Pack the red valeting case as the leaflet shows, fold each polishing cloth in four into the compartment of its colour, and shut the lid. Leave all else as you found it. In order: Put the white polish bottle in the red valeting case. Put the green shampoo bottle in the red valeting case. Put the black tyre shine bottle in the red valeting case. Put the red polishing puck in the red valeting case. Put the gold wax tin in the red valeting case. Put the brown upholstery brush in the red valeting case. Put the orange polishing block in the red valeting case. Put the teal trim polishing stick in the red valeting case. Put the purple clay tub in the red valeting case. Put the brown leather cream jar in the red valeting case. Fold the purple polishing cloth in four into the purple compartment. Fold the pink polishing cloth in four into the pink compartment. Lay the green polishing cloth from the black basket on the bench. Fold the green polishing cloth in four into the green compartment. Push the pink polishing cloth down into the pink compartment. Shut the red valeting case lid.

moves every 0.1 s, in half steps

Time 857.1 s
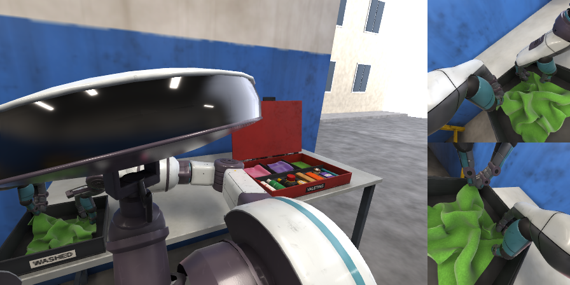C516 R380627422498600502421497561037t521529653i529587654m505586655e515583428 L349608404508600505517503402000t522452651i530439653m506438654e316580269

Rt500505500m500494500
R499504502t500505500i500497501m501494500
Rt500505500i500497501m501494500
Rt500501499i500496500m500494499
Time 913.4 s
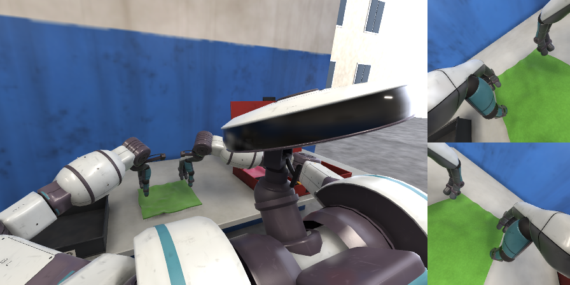C516 R469616483496600499447498585060t521518654i530598655m506598654e599583452 L424616460503600502537500407056t521480653i530404654m506404654e378587335

hold
R501506498 L501508498
R500516496 L500516496499498502500
R501526494501502498500 L501526494
R501532494 L501532494501498503500
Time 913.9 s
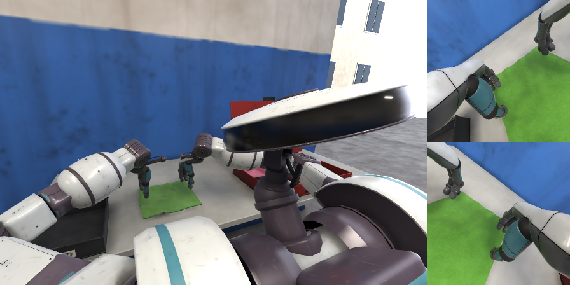C516 R469618482496600500447499585060t521518654i530598655m506598654e599585452 L424619460503600501538500407056t521480653i530404654m506404654e378588335

R500536496501502498500 L501536494
R499536497e501510498 L502536497
R498530499 L500530500
R500520500 L500522500
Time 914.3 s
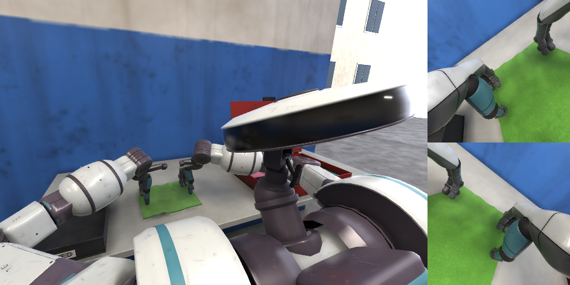C516 R469626481498600500448498586060t521518654i530598655m506598654e599587451 L424626459502600502538501408056t521480653i530404654m506404654e378592333

R502512501
L501504498
hold
hold
hold
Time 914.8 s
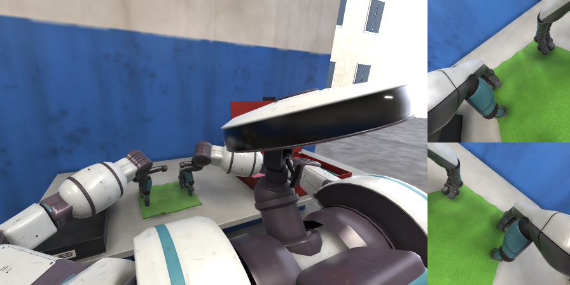C516 R469627481497600500448498586060t521518654i530598655m506598654e599588451 L424628459502600502538501408056t521480653i530404654m506404654e378593333

R500506500 L499506502
R500510500 L500510500
R500512500 L500512500
R498510499
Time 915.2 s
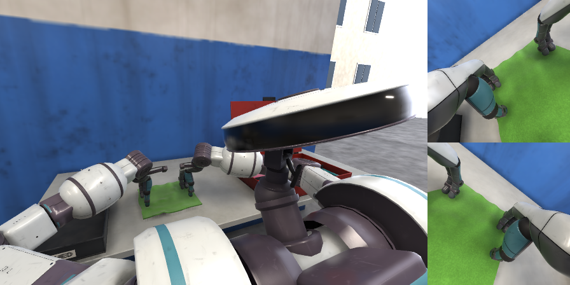C516 R469628481497600500448498586060t521518654i530598655m506598654e599589451 L424629459502600502538501408056t522480653i530404654m506404654e378593333

R497510501
R499508502m500501500 L499508502m500500501
hold
L500506500
Rm500501501
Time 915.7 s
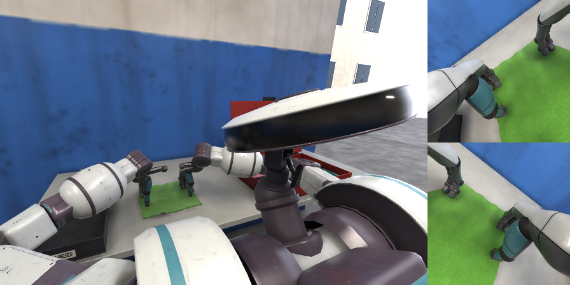C516 R469628481498600500448499586060t521518653i530598655m506598654e599589451 L424628459501600502538501408056t521480653i530404654m506404654e378593333

hold
hold
Rt501504500i500497500m500497500 Lt500497500i500503500m500504500
Rt500505500i500495500m500495500 Lt500495500i500505500m500505500
Rm500495500 Lm500505500
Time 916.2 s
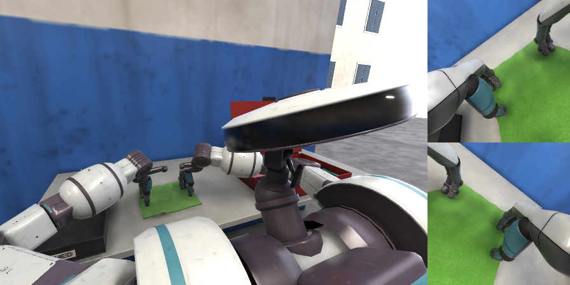C516 R469628481498600500448499586055t521520653i530595655m506595655e599589451 L425628459501600502538501408050t522478653i530407654m506407654e378593333

R500506500t500505500i500495500m500495500 Lt500496500i500504500m500505500
Rt500505500i500495500m500495500 Lt500496500i500504500m500505500
Ri500495500m500495500 Lt500496500i500504500m500505500
R499508502t500505500i500495500m500495500 Lt500496500i500504500m500505500
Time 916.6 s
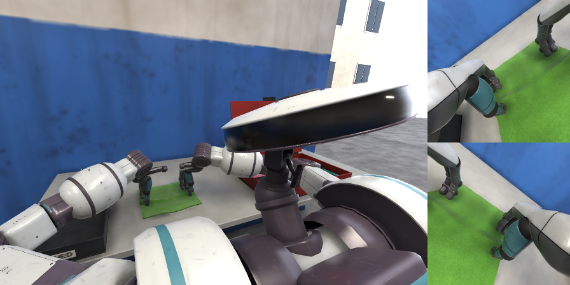C516 R469628481498600500448499586045t521523654i530589655m506589654e599589451 L425628459502600502538501408042t522474653i530412654m506413654e378593333

Rt500505500i500495500m500495500 Lt500496500i500504500m500504500
Rt500505500i500495500m500495500 Lt500495500i500504500m500504500
Rt500505500i500495500m500495500 Lt500495500i500504500m500504500
R499506502t500506500i500495500m500495500 Lt500495500i500504500m500504500
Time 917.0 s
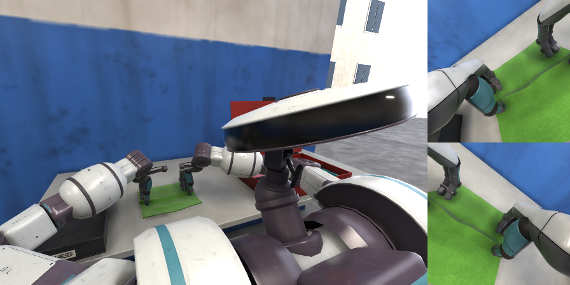C516 R469628481498600500448499586035t521528654i530584655m506583654e599589451 L425628459502600502538501408033t522470653i530417654m506418654e378593333

Rt500506500i500495500m500495500 Lt500495500i500504501m500504501
Rt500506500i500495500m500495500 Lt500495500i500504501m500504501
R500508500t500506500i500495500m500495500 Lt500495500i500505500m500504501
Rt500506500i500495500m500495500 Lt500495500i500507499m500505500
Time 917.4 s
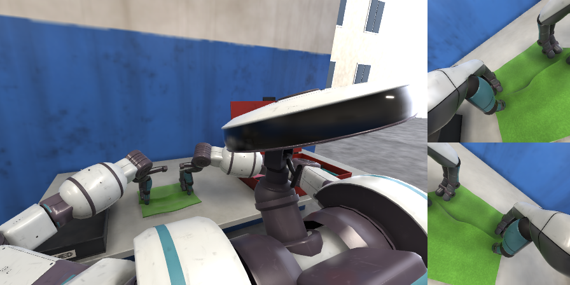C516 R469628481497600500448498586023t521534654i530578655m506577654e599589451 L425628459502600502538501408022t522465654i530422655m506423655e378593333

Rt500507499i500495500m500495500 Lt500495500i500507500m500505500
Rt501507499i500494500m500495500 Lt500494500i500506500m500505500
R499506502t500506500i500494500m500495500 Lt500494500i500505500m500505500
Rt500505500i500494500m500495500 Lt500494499i500507499m500505500
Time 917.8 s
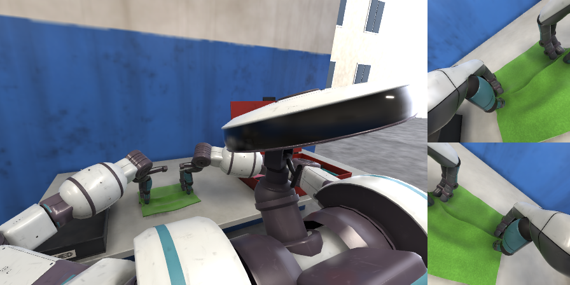C516 R469628481497600500448498586011t521540654i530571655m506571654e599589451 L425628459502600502538501408011t522460654i530429655m506428655e378593333

R500506500t500505500i500494500m500495500 Lt499493500i500506500m500505500
R500508500t500507499i500494499m500495500 L499506502t499493500i500506500m500505500
Rt500507499i500493499m500495500 Lt499499500i500506500m500505500
Rt500503499i500494499m500495500 Li500507499m500506500
